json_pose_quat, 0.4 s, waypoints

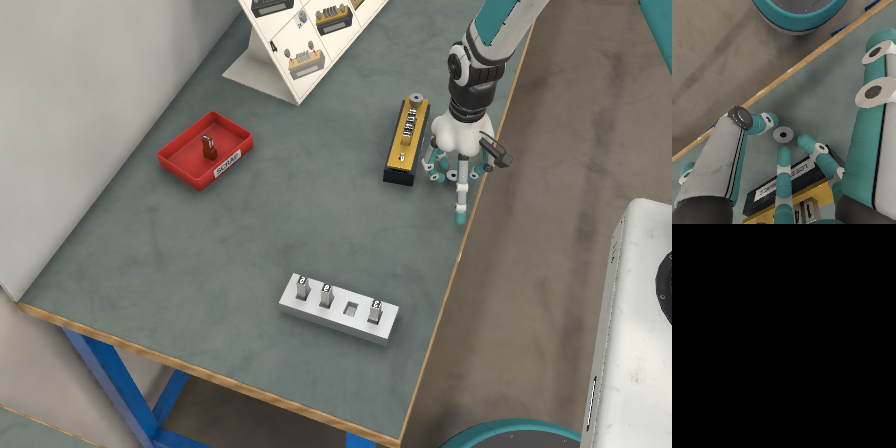R 389 -386 879, 0 0 -100, 100 1 0, 35, tips 0 -25 147, 112 -36 130, 16 21 147, -15 20 147, -113 -37 129. Base. Camera 305 443 1783, 21 -57 -80, -94 -35 0
{"arm": {"position": [0.389, -0.386, 0.879], "rotation": [0.002, -0.705, -0.709, -0.001], "gripper": 0.035, "thumb": [0.000, -0.025, 0.147], "index": [0.112, -0.036, 0.130], "middle": [0.016, 0.021, 0.147], "ring": [-0.015, 0.020, 0.147], "little": [-0.113, -0.037, 0.129]}, "base": [0.000, 0.000, 0.000]}

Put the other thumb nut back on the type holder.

{"arm": {"position": [0.388, -0.385, 0.876], "rotation": [0.001, -0.706, -0.708, -0.001], "gripper": 0.034, "index": [0.112, -0.036, 0.129], "middle": [0.015, 0.020, 0.147]}}
